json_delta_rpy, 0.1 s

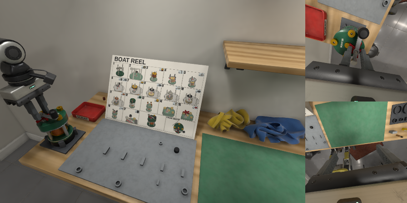R 370 -330 362, 0 0 -100, 0 -100 0, 110. L 416 474 156, 0 0 -100, -100 1 0, 25. Base. Head 13 36. Camera 125 20 481, 79 18 -58, 23 -97 0

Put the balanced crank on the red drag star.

{"left": {"position": {"x": -0.4, "y": -0.1, "z": 1.0}, "grip": 0.29}}
